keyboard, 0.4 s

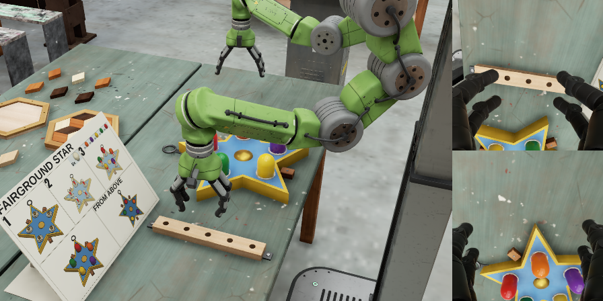R 49 741 1548, 0 100 0, 99 0 -14, 126, tips 18 -74 147, 18 74 147, -18 74 147, -18 -74 147. L -54 763 888, 0 100 0, -98 0 21, 69, tips 19 42 147, 18 -43 147, -18 -42 147, -18 43 146. Base. Camera 941, 0 57 82, 100 0 0

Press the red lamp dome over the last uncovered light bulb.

esc
